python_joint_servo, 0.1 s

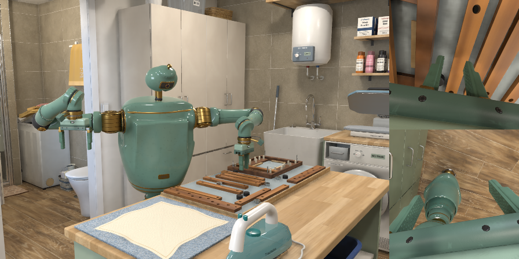R joints 99 102 -59 133 -126 146 -173, 267 -420 212, 0 0 -100, -50 -87 0, 110. L joints 118 88 -114 136 120 -105 108, 331 362 60, 0 0 -100, 47 -88 -1, 34. Torso joints 289. Base. Camera 1829 -498 497, -92 37 -14, 37 93 0
right.servo_j([1.726, 1.780, -1.026, 2.330, -2.204, 2.548, -3.015])
right.gripper.move(0.110)
left.servo_j([2.062, 1.544, -1.983, 2.370, 2.091, -1.828, 1.890])
left.gripper.move(0.034)
torso.move(0.289)
base.move(0.000, 0.000, 0.000)

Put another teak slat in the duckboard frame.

right.servo_j([1.727, 1.781, -1.026, 2.330, -2.203, 2.548, -3.015])
left.servo_j([2.028, 1.499, -1.999, 2.366, 2.032, -1.756, 1.898])
